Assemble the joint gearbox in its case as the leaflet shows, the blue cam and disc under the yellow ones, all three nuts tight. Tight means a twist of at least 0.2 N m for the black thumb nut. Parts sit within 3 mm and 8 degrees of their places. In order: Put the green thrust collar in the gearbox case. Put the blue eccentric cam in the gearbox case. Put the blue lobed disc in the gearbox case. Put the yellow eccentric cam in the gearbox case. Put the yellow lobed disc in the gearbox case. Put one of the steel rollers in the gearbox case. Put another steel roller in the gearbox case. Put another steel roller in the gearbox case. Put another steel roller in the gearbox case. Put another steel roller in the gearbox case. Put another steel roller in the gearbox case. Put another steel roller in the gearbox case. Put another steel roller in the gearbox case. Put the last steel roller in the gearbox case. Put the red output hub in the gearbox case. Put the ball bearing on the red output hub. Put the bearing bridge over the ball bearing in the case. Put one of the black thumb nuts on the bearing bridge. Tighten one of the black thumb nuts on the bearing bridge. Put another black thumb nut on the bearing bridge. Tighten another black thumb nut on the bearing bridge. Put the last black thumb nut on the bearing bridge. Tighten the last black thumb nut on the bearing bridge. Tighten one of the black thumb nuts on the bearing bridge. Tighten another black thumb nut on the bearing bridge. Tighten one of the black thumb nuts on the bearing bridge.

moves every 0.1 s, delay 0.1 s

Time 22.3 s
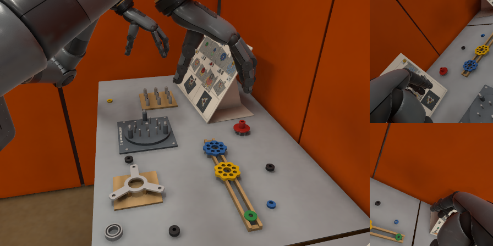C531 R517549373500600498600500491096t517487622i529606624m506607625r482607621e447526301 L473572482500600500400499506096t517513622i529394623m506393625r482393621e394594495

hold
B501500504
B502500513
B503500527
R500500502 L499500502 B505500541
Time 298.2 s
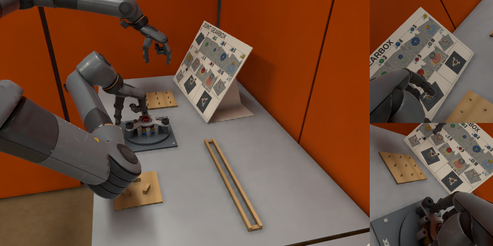C531 R461620462502600496579501561063t516494623i529602624m506544575r487540566e469593363 L477596531500600501400500505045t516496624i527412625m506456575r487459567e370532509

R498499504i501508497 L497500502
Ri501506498
Ri500505498
R498498502i500504499
R498498499i500503499 L499500502
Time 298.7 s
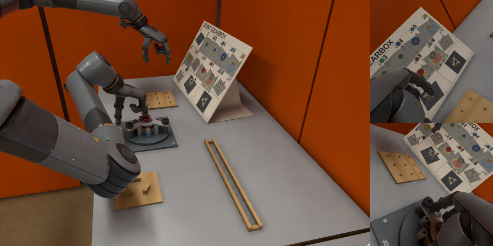C531 R461620463502600496580501561063t516494624i529603624m506544575r487540566e469593363 L477596532500600501400500505045t516496624i527412625m506456575r487459567e369532509

R498498497
R498498496i500501500
R499499496i500499500 L501500499
R500500499i499496501
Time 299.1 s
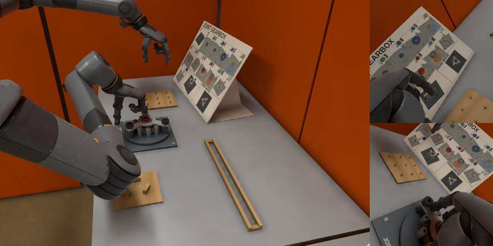C531 R460619461502600497579501562065t516494624i529606623m506544575r487540566e469593362 L476596532500600500400500505045t516496624i527412625m506456575r487459567e369532509

R499500503i499494501
R498500506
R498500506i500497501
R497500506
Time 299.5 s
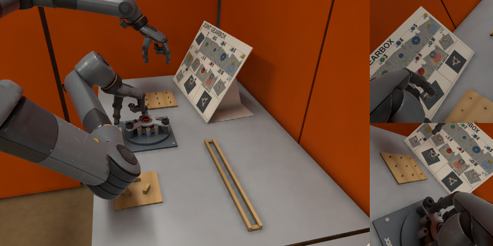C531 R460619463502600497579501561061t516494624i528599625m506544575r487540566e469593363 L477596532500600500400500505045t516496624i527412625m506456575r487459567e369532509

R495500506
R494500507
R494501508i500504499
R494501508i501507498 L499501502
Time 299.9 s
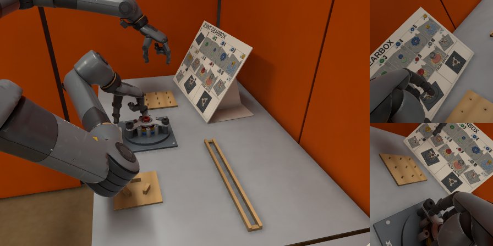C531 R459619464502600497579500561058t516494623i528593626m506544575r487540566e468593365 L477596532500600501400500505045t516496624i527412625m506456575r487459567e369532509

R496501507i501509498
R499500507i501510498 L501500500
R501500507i501511498
R501500507i501512497
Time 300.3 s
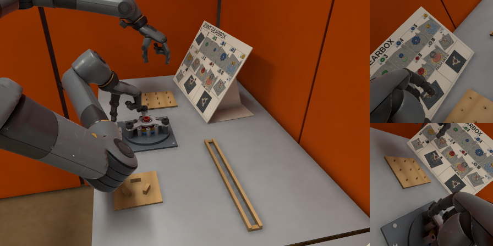C531 R457619467502600497579501562058t516494623i528592626m506544575r487540566e467592368 L476596532500600501400500505045t516496624i527412625m506456575r487459567e369532509

R502501507i501514496
R505501507i501514496
R507501506i501513496
R509501502i501512497 L501500499
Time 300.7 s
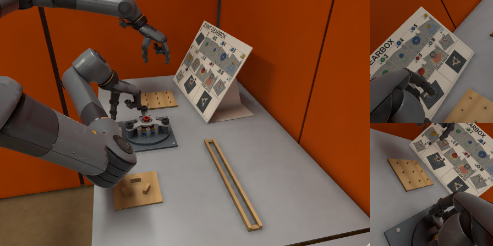C531 R456620470501600496578501563061t516494623i528598625m506544575r487540566e467592370 L476596532500600500400500505045t516496624i527412625m506456575r487459567e369532509

R510500500
R510500498i500504499 L501500499
R509501497i500499500
R507501496i499496501
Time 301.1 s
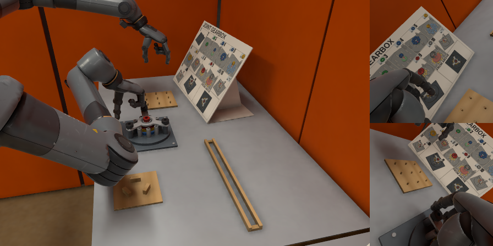C531 R459620470502600497578501563067t516494623i529609622m506544575r487540566e467591369 L476596532500600500400500505045t516496624i527412625m506456575r487459567e369532509

R506501495i499494502 L499499500
R505501495i499492503
R505501494i499490503
R504501493i499488504
